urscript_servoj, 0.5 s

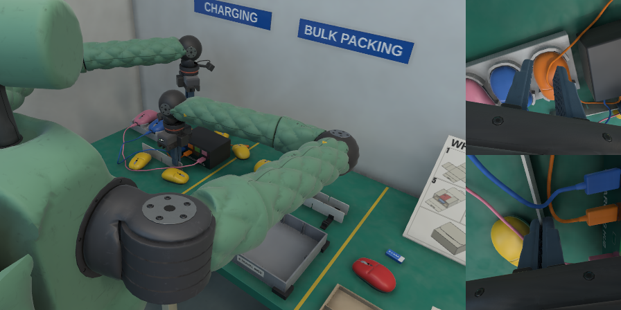R joints 81 25 -88 111 -99 91 -167, 654 62 38, 0 -1 -100, 95 -30 0, 1. L joints 90 32 -88 87 90 -93 5, 878 119 136, -1 1 -100, -76 -65 1, 25. Torso joints 581. Base. Camera -251 -451 750, 79 27 -55, 35 -93 4
servoj([1.4115, 0.4282, -1.5432, 1.9313, -1.7292, 1.5903, -2.9100]) # right
rq_move(252) # right
servoj([1.5709, 0.5652, -1.5279, 1.5133, 1.5670, -1.6207, 0.0859]) # left
rq_move(197) # left
set_torso([0.581])
set_base([0.000, 0.000, 0.0000])

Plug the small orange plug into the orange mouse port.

servoj([1.4132, 0.4279, -1.5419, 1.9323, -1.7275, 1.5915, -2.9088]) # right
rq_move(255) # right
servoj([1.5681, 0.3768, -1.5392, 1.3690, 1.5574, -1.5999, -0.1599]) # left
rq_move(209) # left
set_torso([0.580])
set_base([0.000, 0.000, -0.0006])
